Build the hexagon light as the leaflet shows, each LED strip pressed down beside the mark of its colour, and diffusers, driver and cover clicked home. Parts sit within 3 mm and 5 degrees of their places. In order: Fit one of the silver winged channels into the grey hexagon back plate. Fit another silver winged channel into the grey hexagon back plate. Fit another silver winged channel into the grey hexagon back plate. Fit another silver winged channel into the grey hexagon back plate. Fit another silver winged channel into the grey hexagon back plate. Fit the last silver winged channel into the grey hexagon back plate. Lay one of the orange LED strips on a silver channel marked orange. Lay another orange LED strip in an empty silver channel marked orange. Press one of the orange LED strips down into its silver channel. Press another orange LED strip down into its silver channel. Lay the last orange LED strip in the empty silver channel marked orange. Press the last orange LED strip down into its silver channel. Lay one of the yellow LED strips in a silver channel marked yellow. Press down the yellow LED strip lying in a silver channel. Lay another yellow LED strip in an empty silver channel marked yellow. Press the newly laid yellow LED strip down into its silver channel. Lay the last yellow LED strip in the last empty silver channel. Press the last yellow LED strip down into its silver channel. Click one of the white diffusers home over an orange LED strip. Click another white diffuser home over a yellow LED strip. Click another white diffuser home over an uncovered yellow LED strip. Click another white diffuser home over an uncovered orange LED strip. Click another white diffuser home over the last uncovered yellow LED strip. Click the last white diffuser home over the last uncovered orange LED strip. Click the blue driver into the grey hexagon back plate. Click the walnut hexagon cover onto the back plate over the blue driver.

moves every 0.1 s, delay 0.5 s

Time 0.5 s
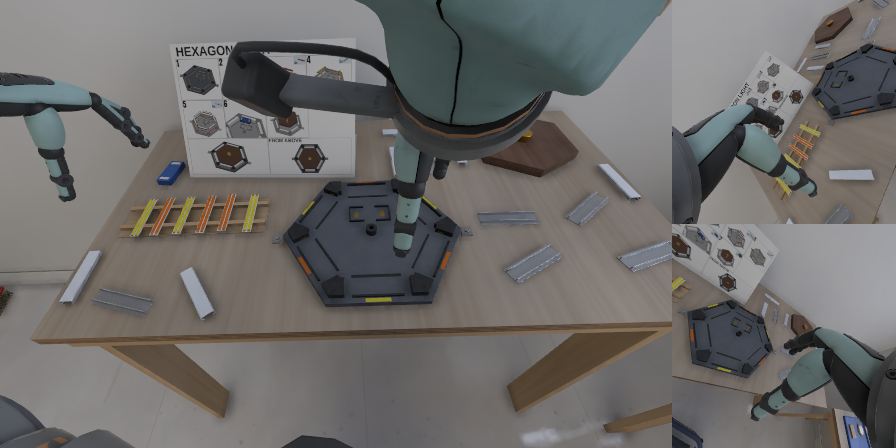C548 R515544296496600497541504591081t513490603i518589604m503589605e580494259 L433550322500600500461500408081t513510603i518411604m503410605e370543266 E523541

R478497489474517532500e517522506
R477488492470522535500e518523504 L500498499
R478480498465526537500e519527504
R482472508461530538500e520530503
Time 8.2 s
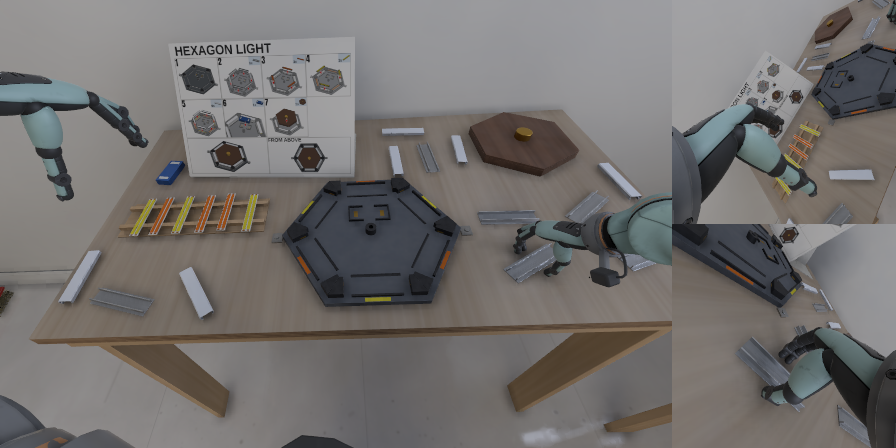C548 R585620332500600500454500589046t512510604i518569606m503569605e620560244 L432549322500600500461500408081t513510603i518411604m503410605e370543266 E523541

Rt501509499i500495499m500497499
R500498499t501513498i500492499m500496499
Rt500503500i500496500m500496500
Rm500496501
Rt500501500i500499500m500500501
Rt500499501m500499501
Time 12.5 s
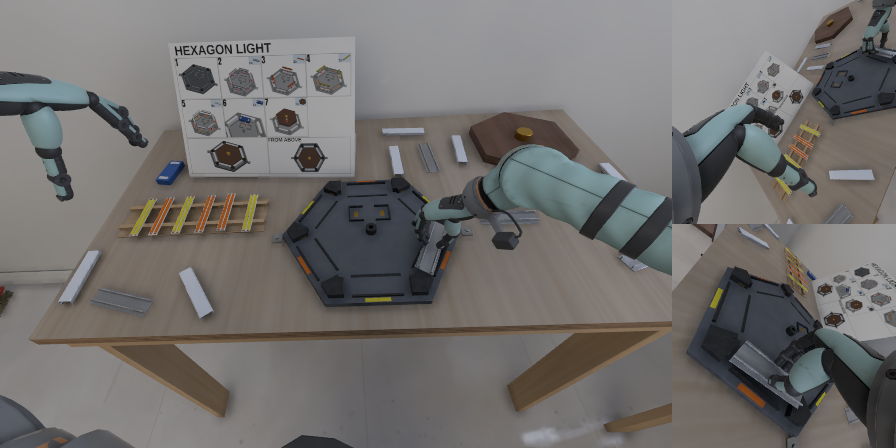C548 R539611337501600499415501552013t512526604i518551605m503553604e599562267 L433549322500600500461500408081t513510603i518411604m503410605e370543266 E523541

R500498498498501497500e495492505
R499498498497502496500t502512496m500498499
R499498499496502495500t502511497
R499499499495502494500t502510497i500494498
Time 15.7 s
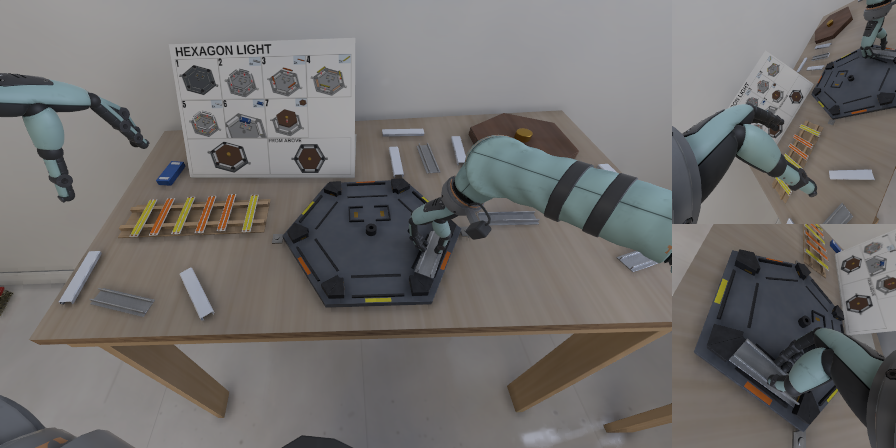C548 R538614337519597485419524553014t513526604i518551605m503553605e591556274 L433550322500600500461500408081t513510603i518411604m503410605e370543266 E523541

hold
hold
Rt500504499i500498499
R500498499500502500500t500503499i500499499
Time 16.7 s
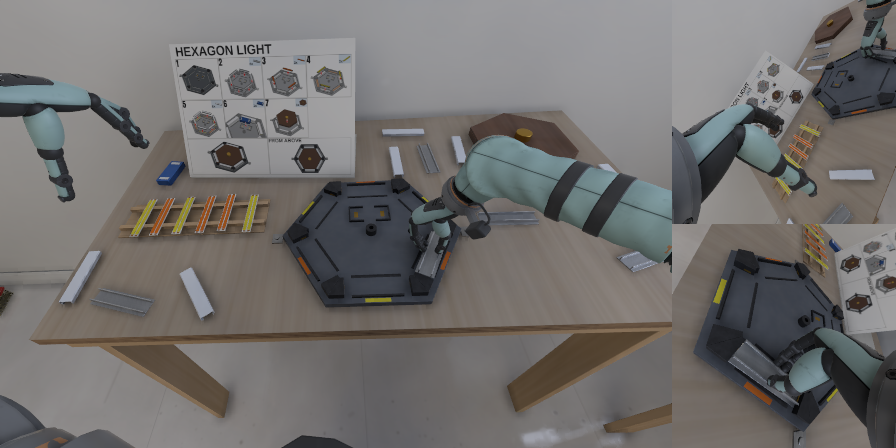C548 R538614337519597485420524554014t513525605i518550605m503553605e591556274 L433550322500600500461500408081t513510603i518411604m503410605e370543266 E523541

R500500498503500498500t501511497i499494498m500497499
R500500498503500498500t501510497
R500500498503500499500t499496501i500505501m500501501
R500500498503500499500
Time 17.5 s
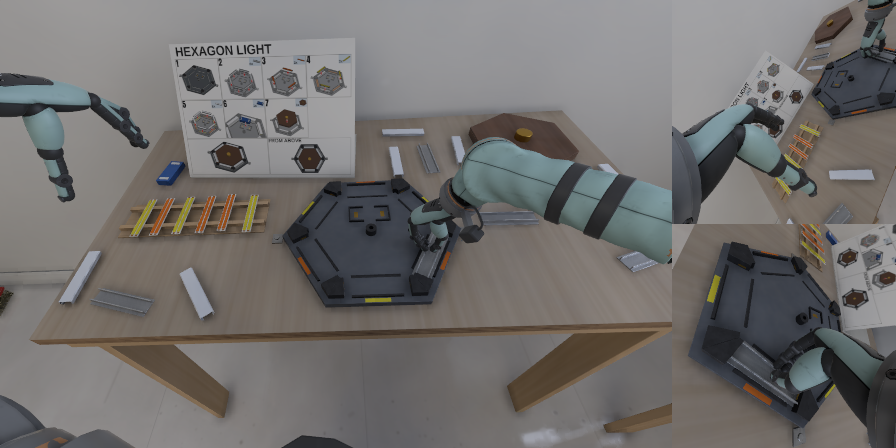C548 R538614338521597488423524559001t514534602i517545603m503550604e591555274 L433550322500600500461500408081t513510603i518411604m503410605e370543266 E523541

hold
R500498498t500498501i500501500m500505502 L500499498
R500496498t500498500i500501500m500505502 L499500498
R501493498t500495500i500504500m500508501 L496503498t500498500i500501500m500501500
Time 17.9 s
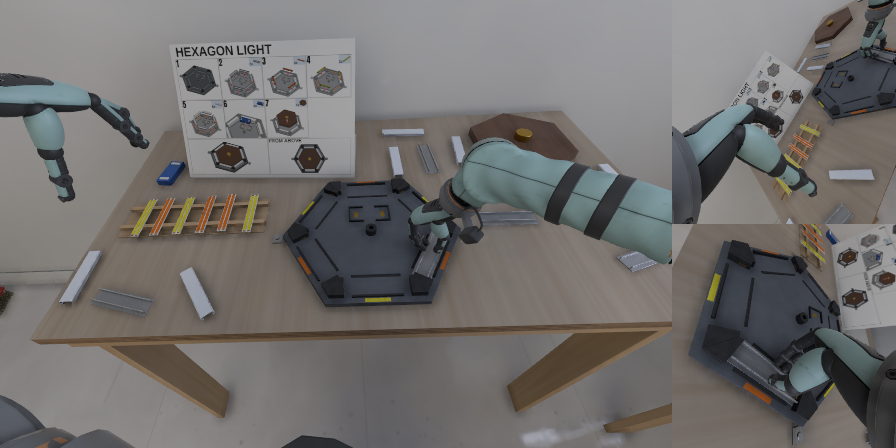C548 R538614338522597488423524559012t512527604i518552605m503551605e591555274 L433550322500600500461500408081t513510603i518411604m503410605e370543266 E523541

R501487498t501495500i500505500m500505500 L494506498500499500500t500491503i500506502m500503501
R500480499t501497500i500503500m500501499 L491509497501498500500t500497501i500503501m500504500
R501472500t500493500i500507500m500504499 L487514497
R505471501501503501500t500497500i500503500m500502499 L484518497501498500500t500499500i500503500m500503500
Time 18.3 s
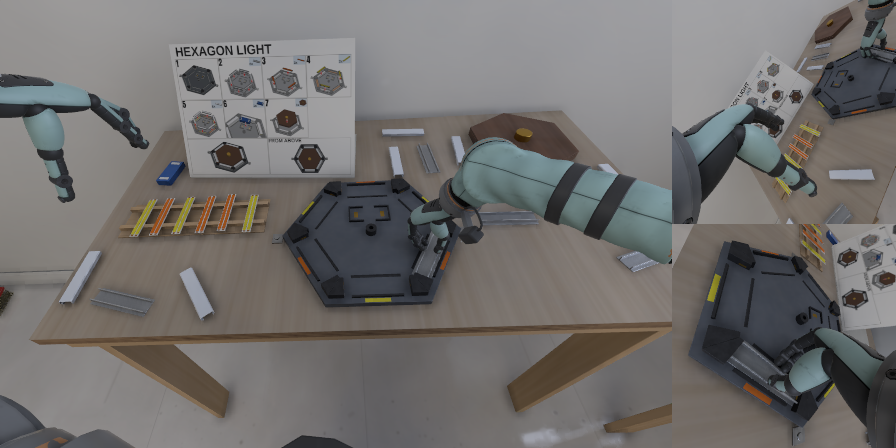C548 R538614338522597488423525559016t512525605i518553605m503554606e591555274 L432550322500600500461500408081t513510603i518411604m503410605e370543266 E523541

R513476505502508502500t500492500i500507500m500507500 L483519496t500496501i499500500m500499500
R521483509503512502500t500497500i500502500m500502500 L483520496501498500500t500486502i500506501m500503500
R524490511504514502500t500495500i500505500m500504500 L483520497501498500500t500498500i500498499m500503500
R524494510504514502500 L483520497500498500500t500500499i501500499m500504500
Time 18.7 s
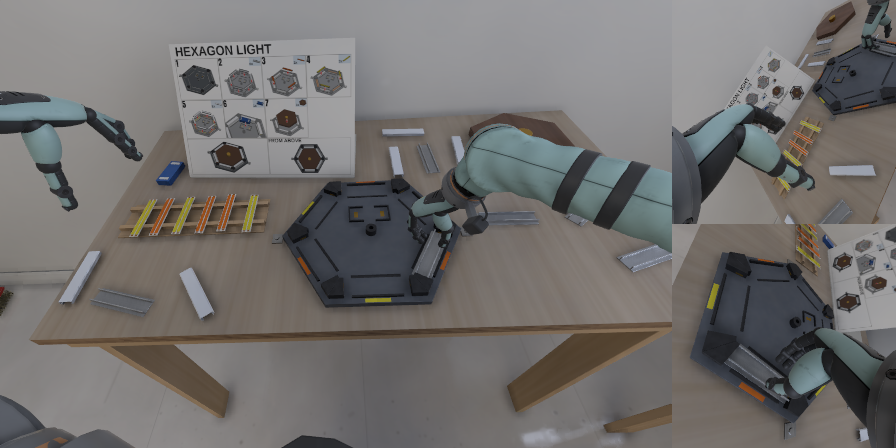C548 R538608337522597488423524559025t513521605i518558605m503559606e592552274 L429554321500600501462500407079t513506605i518415606m504414606e369547263 E523541

R524496510504514502500 L483522497500497500500t500503499i500500499m500505500
R524498510504514503500 L482523497501497500500t500500499i500502499e507530485
R524499509504513503500m500501500 L482522497t500498500i500503500m500505500
R524500509505513502500 L483521497501498501500t500497500i500504500m500505500
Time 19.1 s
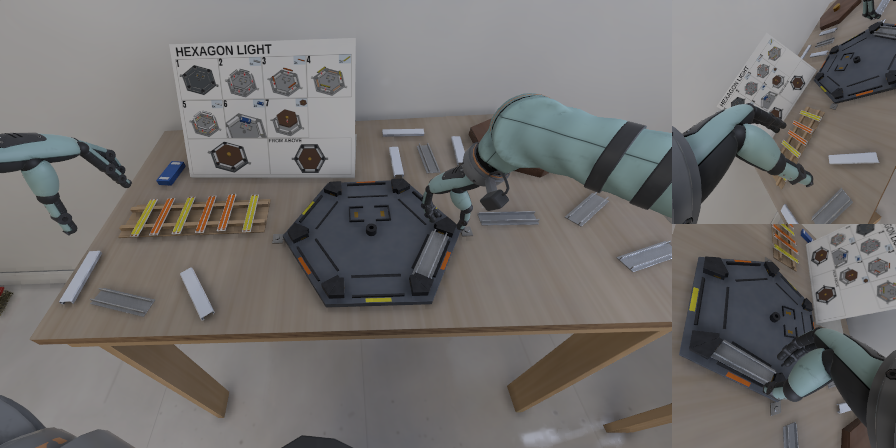C548 R544599341518598489431520570036t513515605i518564605m503564605e596546272 L421564321501600502465502406068t513499606i517420607m504416605e368558255 E523541

R524500509505514502500 L484522498t500497500i500505500m500505500
R523501508504514502500 L484523498501498500500m500505500e514528490
R523501509504514502500 L484523498501498500500t500497500i500504500m500504500
R522502509504513502500 L486524498500498500500t500497500i500505500m500505500
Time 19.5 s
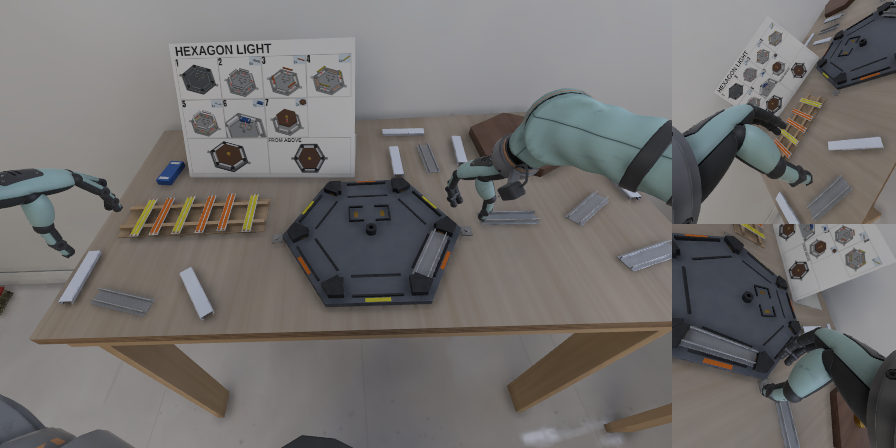C548 R555598346511599491447513584041t512513605i518566605m503566605e600545269 L413574320501600503468503405067t513500605i518420605m504421605e370570247 E523541

R523504509504513502500 L487524498500498500500m500503500e517525492
R524507509504514503500 L488524498t500497500i500504500m500503500
R524510509504514502500 L490525497501499501500i500503500m500502500
R522514509504513502500 L491525497t500497500i500503500m500503500
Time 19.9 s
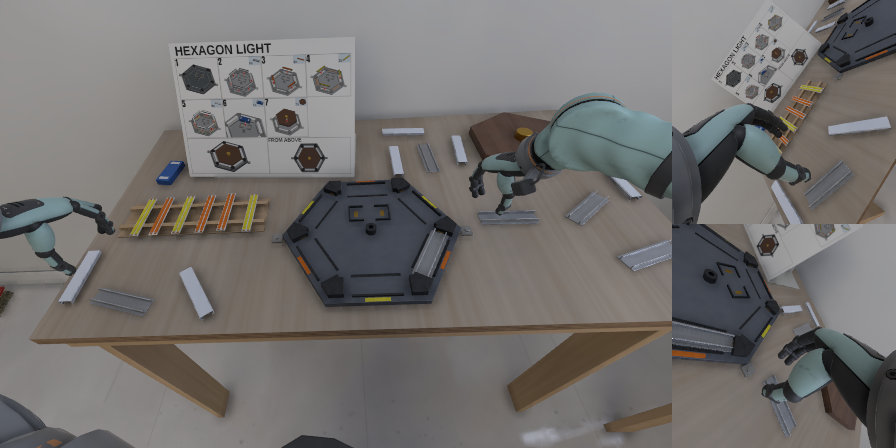C548 R565598350507600496466506594042t512512605i518567605m503567605e604546266 L405585320501600504471504404058t513497605i518425605m504427605e375583241 E523541

R519520507504512502500 L493524498500499500500t500497500m500502500e520521496
R516523505504509501500 L495521498500499500500t500497500
R510522503502505501500 L497517498t500497500
R505517500501503500500e497508502 L499512498t500500499i500501500m500501500
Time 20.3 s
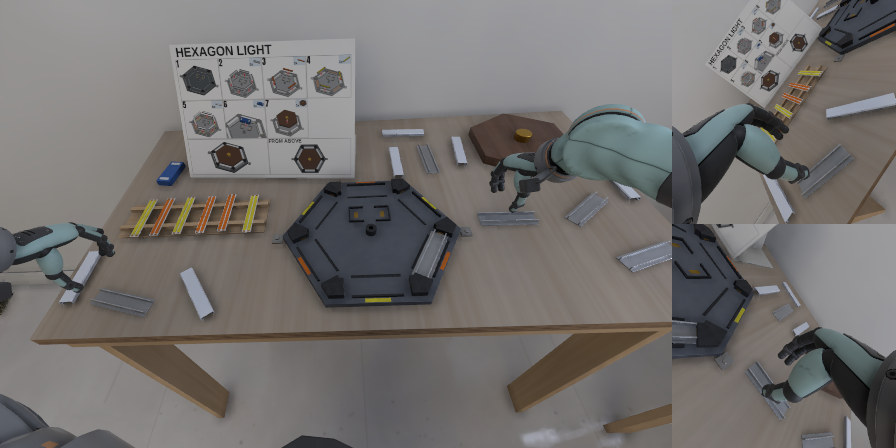C548 R575602355502600500486500599042t512512605i518567605m503567605e605548265 L399598320502600504473505404051t513494605i518430605m504431606e383595237 E523541

R502511499 L500507498t500490499i500508499m500504499
R501505499 L500503499t500498500i500501500m500500499
Li500499500m500499500
hold
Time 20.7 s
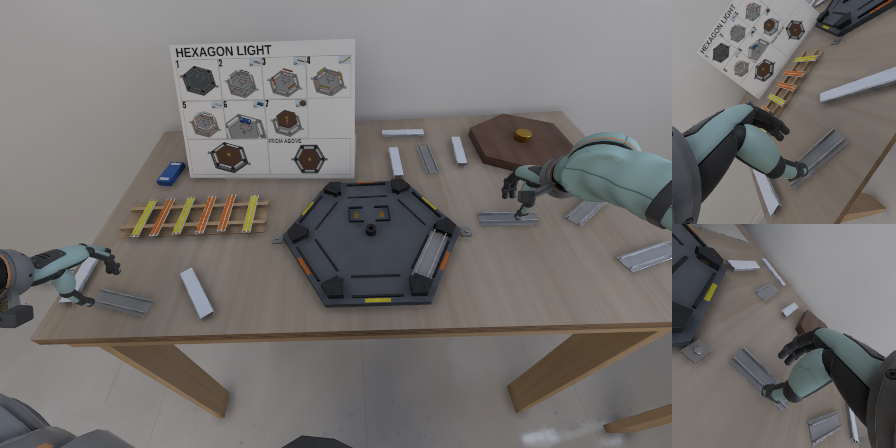C548 R583612359500600505502495600042t512512605i518567605m503567605e605554264 L396609319502600505474505404045t513491605i518433605m504433606e392604234 E523541

hold
hold
hold
hold
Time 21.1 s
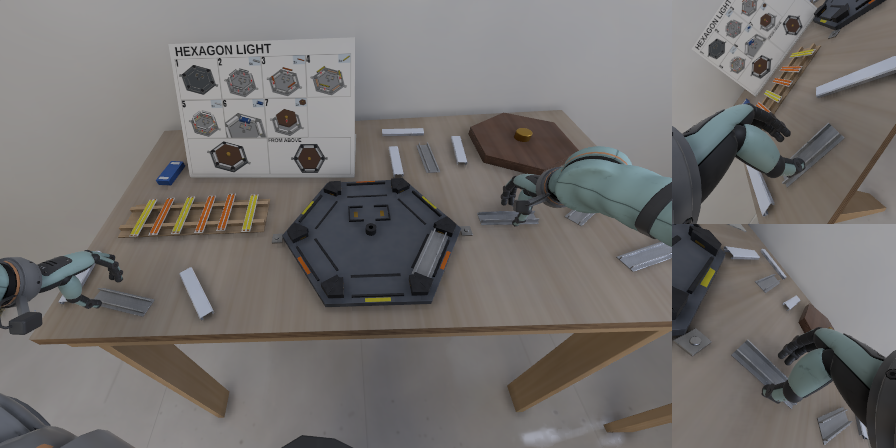C548 R584616359501600506504494600042t512512605i518567605m503567605e604556265 L396612319501600505474505404038t513486604i518436605m504435605e395606233 E523541

L501497498
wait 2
L500498498
R500500499
R500503500
R501504500
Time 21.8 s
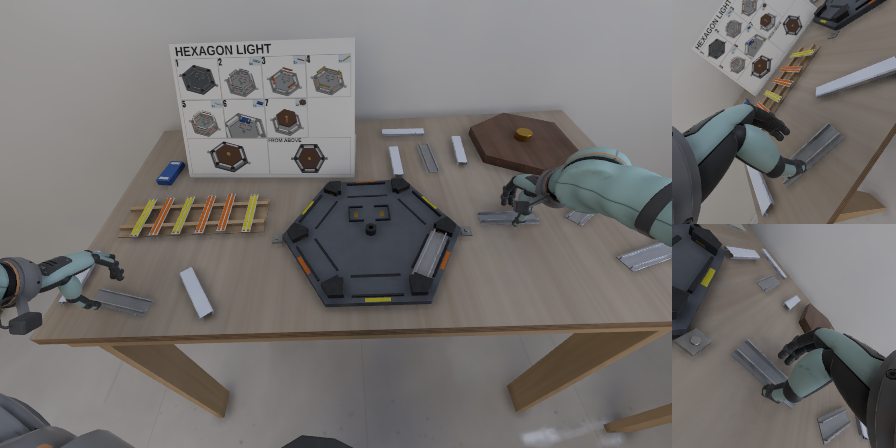C548 R584616359501600506504494600042t512512605i518567605m503567605e604556265 L396611319501600505474505404041t513488605i518434605m504433605e395606233 E523541

R501504500
R501503500 L501498499
hold
R500500499
R500501499
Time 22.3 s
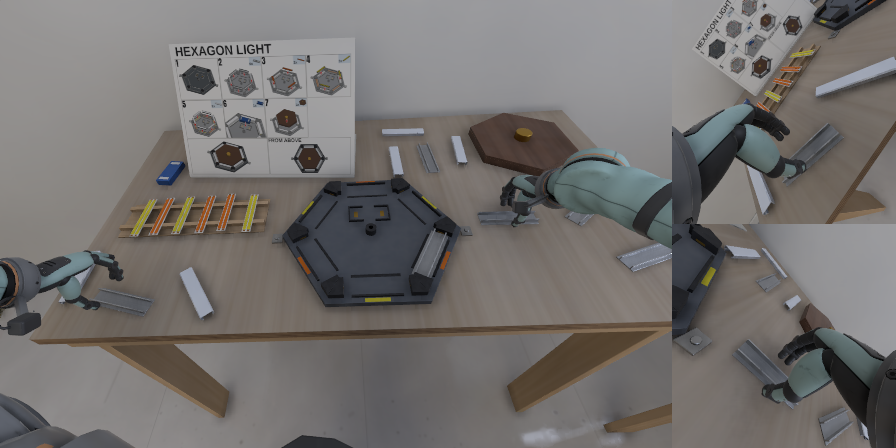C548 R584617359501600506504494600042t512512605i518567605m503567605e603557265 L396611319501600505474505404041t513488605i518434605m504433605e395606233 E523541

R500501499
R500501499
R500498499
R501498498
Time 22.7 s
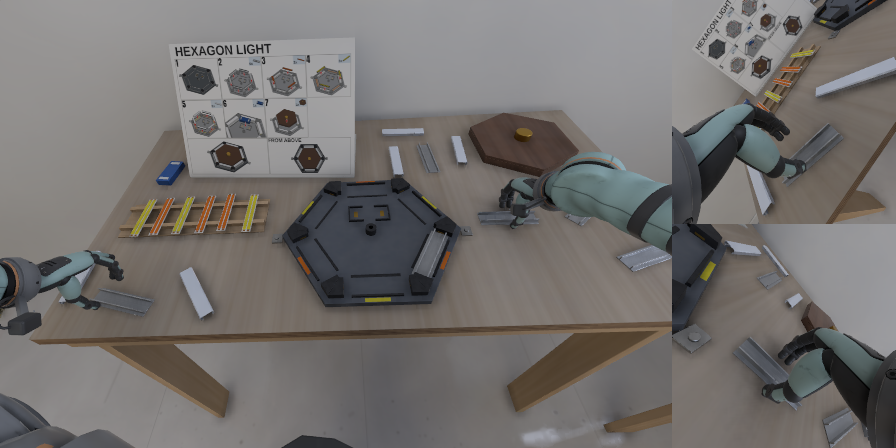C548 R584619360501600506504494600042t512512605i518567605m503567605e603558265 L396611319501600505474505404041t513488605i518434605m504433605e395606233 E523541

hold
hold
hold
hold
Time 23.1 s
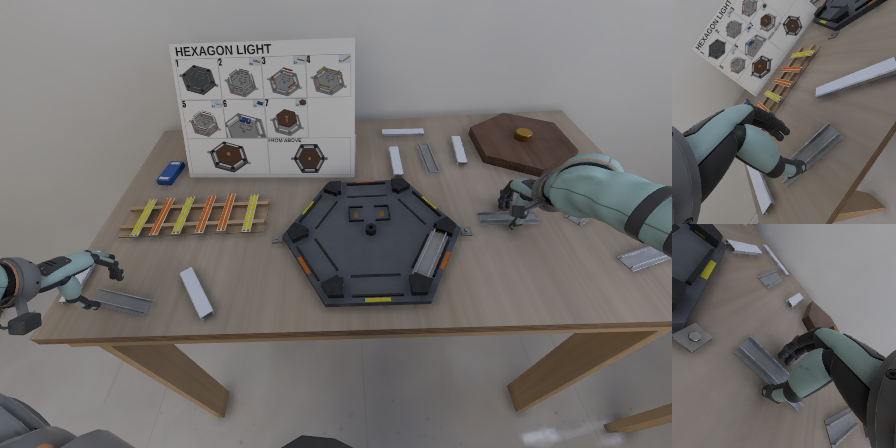C548 R584620360501600506504494600042t512512605i518567605m503567605e602559266 L396611319501600505474505404041t513488605i518434605m504433605e395606233 E523541

Rt500503500i500497500m500497500
Rt500509500i500492500m500492500
Rt500512500i500488500m500488500
R500498499t500509500i500491500m500491500
Rt501504499i500497499m500499499
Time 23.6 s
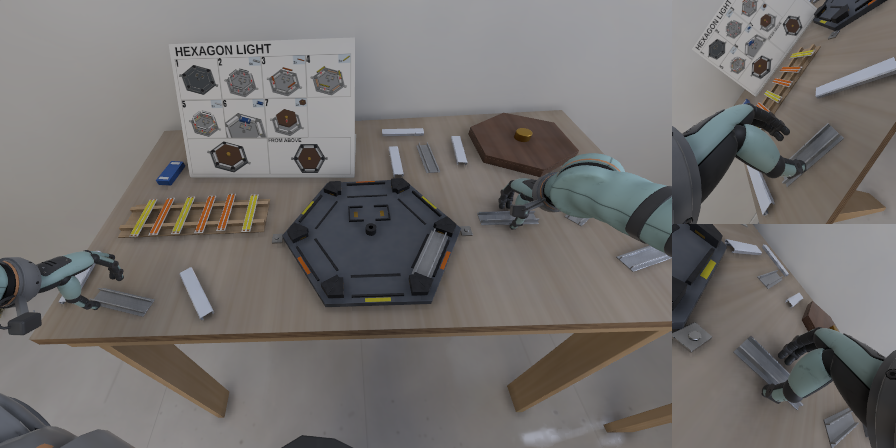C548 R584619360501600506504494600042t512512605i518567605m503567605e603558266 L396611319501600505474505404041t513488605i518434605m504433605e395606233 E523541

Rt501506498i500496499m500499499
hold
Rt500506499i499495499m500497500
hold
hold
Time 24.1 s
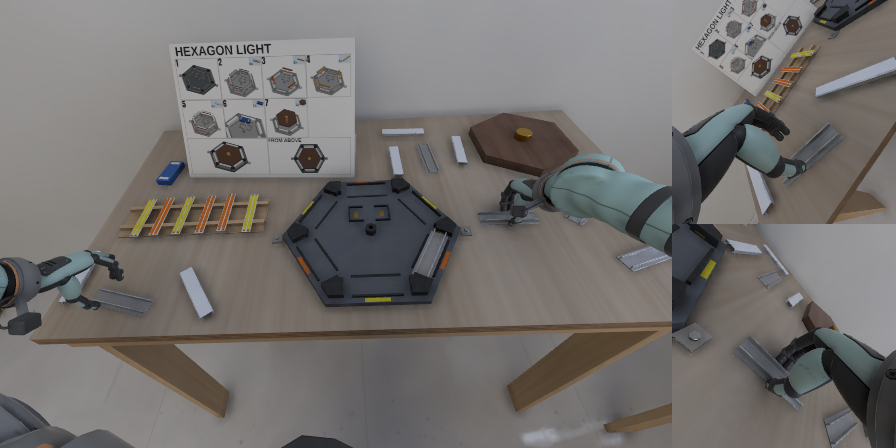C548 R584619360501600506504494600022t512522605i518557606m503557605e603558266 L396611319501600505474505404041t513488605i518434605m504433605e395606233 E523541

Ri500496499
hold
R500495499
R500491498
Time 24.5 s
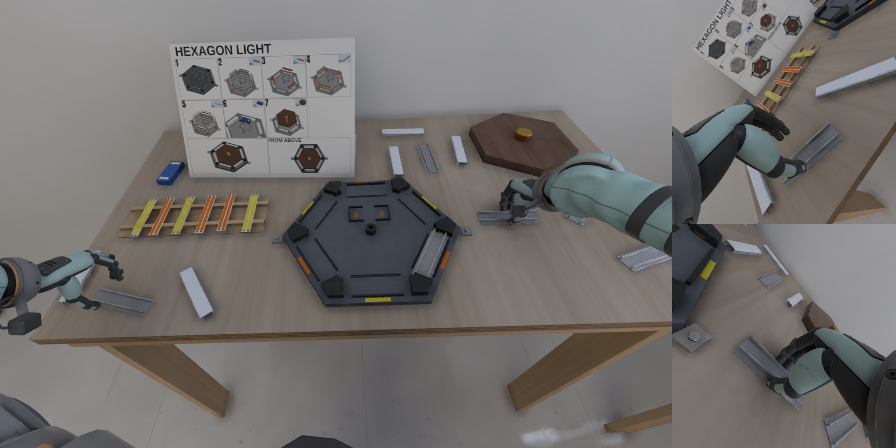C548 R584619360501600506504494600021t513523604i518556605m503557605e603558266 L396611319501600505474505404041t513488605i518434605m504433605e395606233 E523541

R497486496
R494481494
R487478491
R479479487
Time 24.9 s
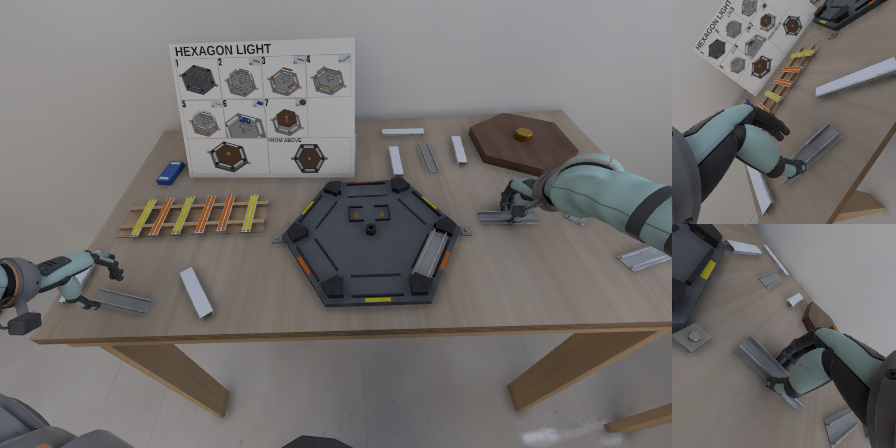C548 R584619360501600506504494600021t513523604i518556605m503556605e603558266 L396611319501600505474505404041t513488605i518434605m504433605e395606233 E523541

R474481483
R469484481500499500500
R466488481
R464491481
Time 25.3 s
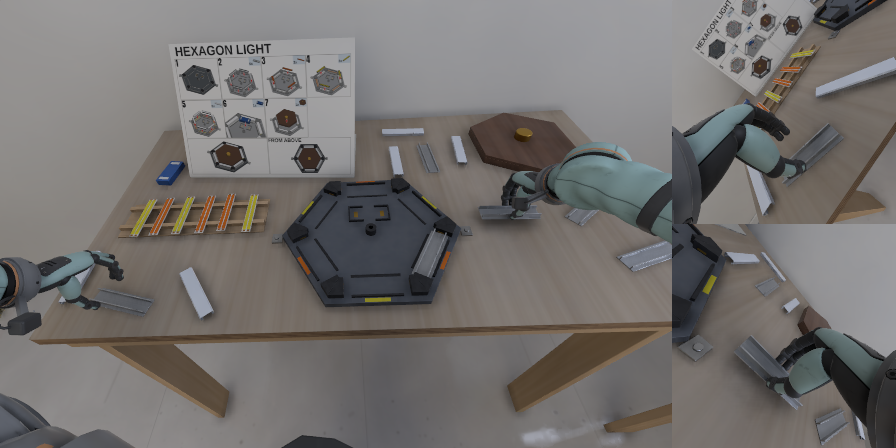C548 R582613359501600506504494600021t513523604i518556605m503556605e604555265 L396611319501600505474505404041t513488605i518434605m504433605e395606233 E523541

R463495480
R464497479499499501500e493494506
R465496479
R465497478499499500500
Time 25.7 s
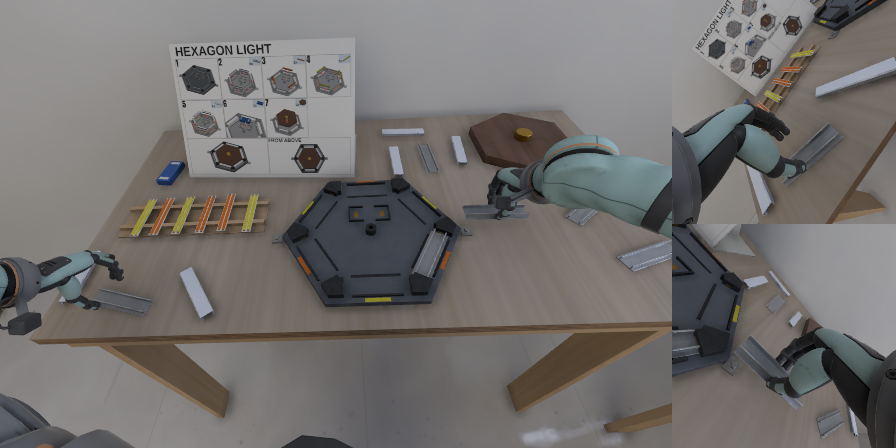C548 R569606352501600506504494600021t513523604i518556605m503556605e607550263 L396611319501600505474505404041t513488605i518434605m504433605e395606233 E523541

R465499478
R466499479
R466500480
R465501479
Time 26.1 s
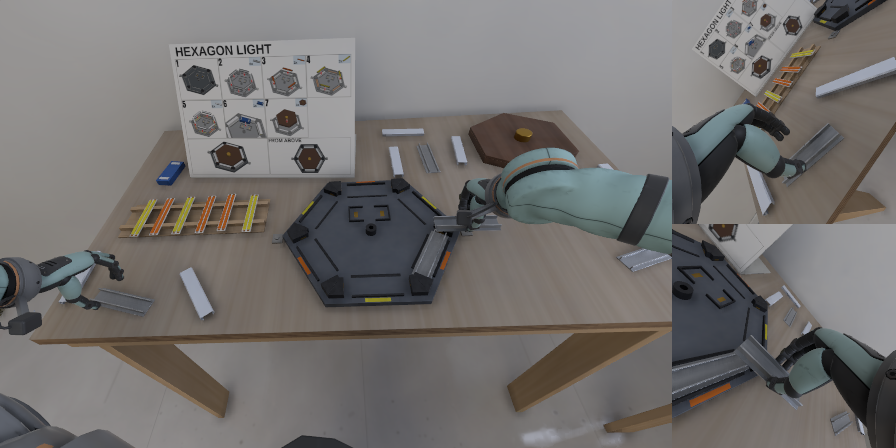C548 R553604343501600506503494600021t513523604i518556605m503556605e605548265 L396611319501600505474505404041t513488605i518434605m504433605e395606233 E523541

R465502479500499500500
R465504480
R467506482499499500500
R472508484
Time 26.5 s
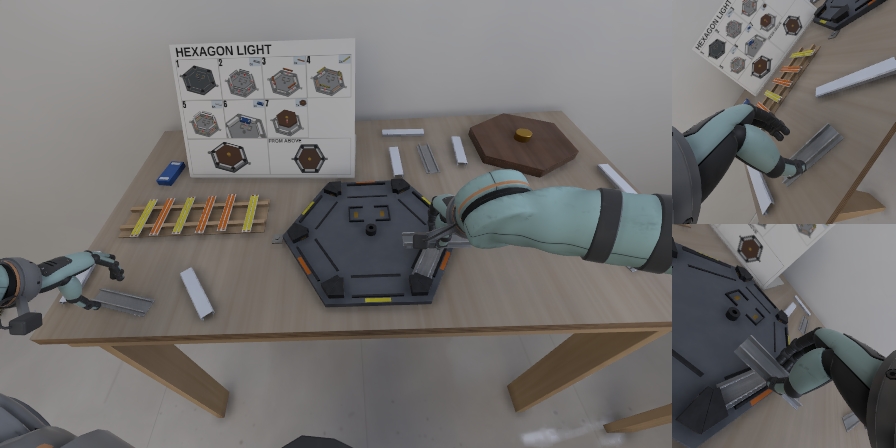C548 R537604334501600505502495600021t513523604i518556605m503556605e600547269 L396611319501600505474505404041t513488605i518434605m504433605e395606233 E523541

R479509487
R486510490
R493508493e492504503
R497505496
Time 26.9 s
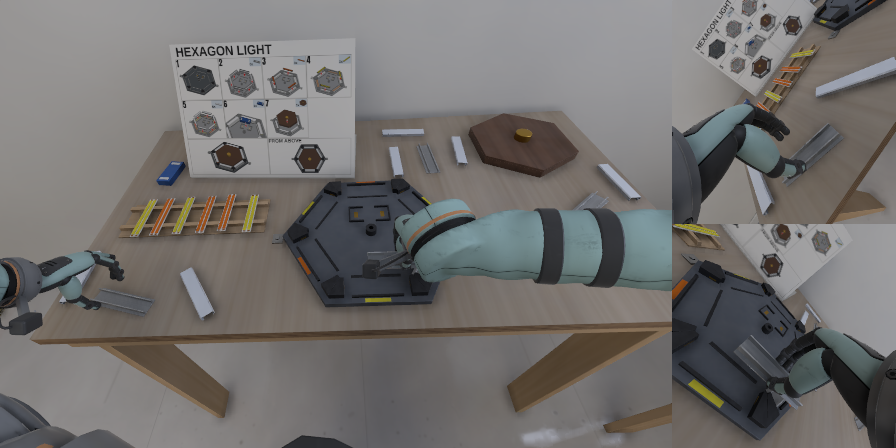C548 R521606326501600505501495600021t513523604i518556605m503556605e591548275 L396611319501600505474505404041t513488605i518434605m504433605e395606233 E523541

R500502498
hold
hold
Rt499506499m500497499
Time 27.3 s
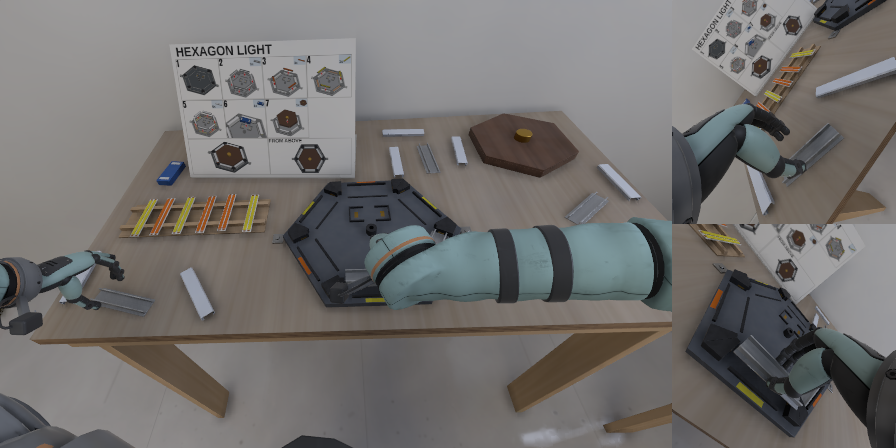C548 R513611321501600505501495600021t513523604i518556605m503556605e584552278 L396611319501600505474505404041t513488605i518434605m504433605e395606233 E523541

hold
hold
R501498500500500499500
R501498500499500498500
R500499500
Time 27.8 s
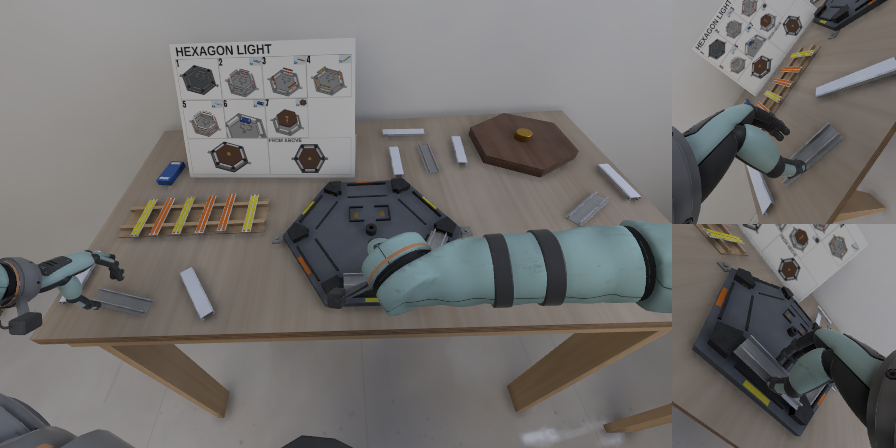C548 R512612321501600504501496600021t513523604i518556605m503556605e583552278 L396611319501600505474505404041t513488605i518434605m504433605e395606233 E523541

R500501499500500499500
R501501498
R501501499
R500502499
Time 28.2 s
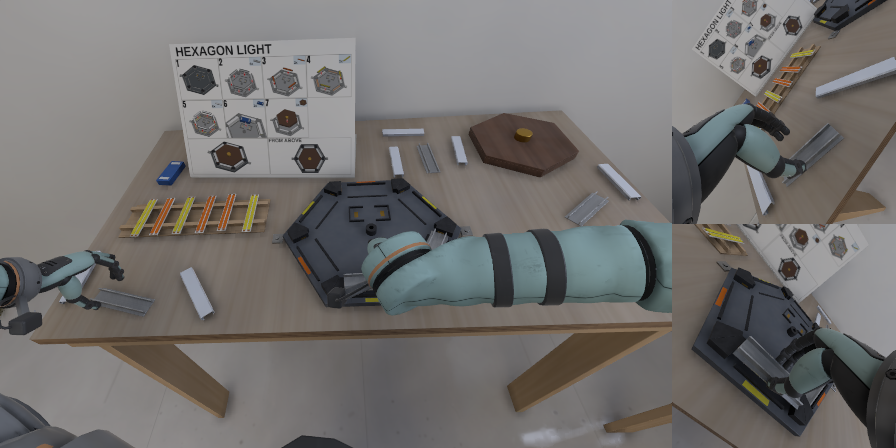C548 R512612321502600504501496600021t512523604i518555605m503556605e583552278 L396611319501600505474505404041t513488605i518434605m504433605e395606233 E523541

R500502498t501506499i500497500
R501501499
R501501499
R500501499
